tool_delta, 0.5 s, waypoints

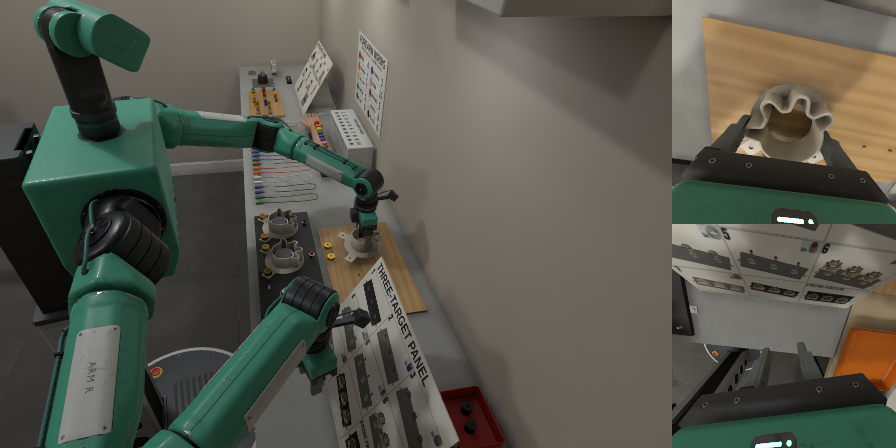R -24 703 418, 0 100 0, 48 0 -88, 38. L 115 853 1001, 0 100 0, 19 0 -98, 96. Base. Camera 900, 2 62 78, 100 -3 0

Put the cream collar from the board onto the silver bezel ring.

R500500500 L457528441500500500490
